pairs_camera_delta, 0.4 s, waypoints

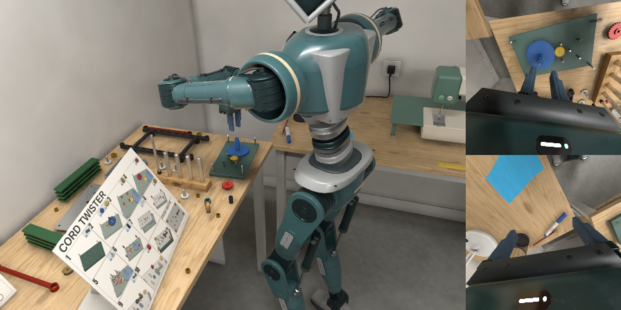R 324 -227 1611, 7 83 55, -68 44 -58, 110. L 7 -114 1490, 7 83 56, -66 46 -59, 28. Base. Camera 869, -7 -83 -55

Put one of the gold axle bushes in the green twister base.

R: position x=+0 y=-1 z=+0 rotation rx=+0.1 ry=+0.0 rz=+0.0 | L: position x=-71 y=+51 z=-126 rotation rx=+7.0 ry=+19.0 rz=+17.5
